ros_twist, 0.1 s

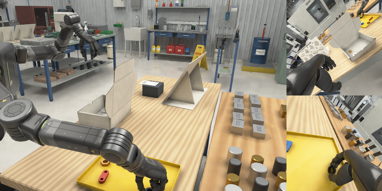R 540 -652 19, 0 0 -100, 100 10 0, 22, tips 14 26 125, 24 63 126, 6 64 125, -10 40 64, -21 39 58. L 451 184 282, 0 0 -100, -75 66 0, 50, tips 14 -14 124, 21 -79 125, 4 -79 125, -12 -80 121, -27 -82 109. Base. Camera 347 -1157 538, 29 89 -36, 95 -31 1

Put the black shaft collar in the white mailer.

right_twist: {linear: {x: 0.006, y: -0.003, z: 0.060}, angular: {x: 0.00, y: 0.00, z: 0.00}}
right_gripper: {position: 0.007}
right_thumb: {thumb_x: 0.000, thumb_y: 0.000, thumb_z: 0.000}
right_index: {index_x: 0.005, index_y: -0.013, index_z: 0.001}
right_middle: {middle_x: 0.000, middle_y: 0.000, middle_z: 0.000}
right_ring: {ring_x: 0.000, ring_y: 0.005, ring_z: -0.017}
right_little: {little_x: 0.000, little_y: 0.000, little_z: 0.000}
left_twist: {linear: {x: 0.000, y: 0.000, z: 0.000}, angular: {x: 0.00, y: 0.00, z: 0.00}}
left_gripper: {position: 0.050}
left_thumb: {thumb_x: 0.000, thumb_y: 0.000, thumb_z: 0.000}
left_index: {index_x: 0.000, index_y: 0.000, index_z: 0.000}
left_middle: {middle_x: 0.000, middle_y: 0.000, middle_z: 0.000}
left_ring: {ring_x: 0.000, ring_y: 0.000, ring_z: 0.000}
left_little: {little_x: 0.000, little_y: 0.000, little_z: 0.000}
cmd_vel: {linear: {x: 0.000, y: 0.000}, angular: {z: 0.00}}
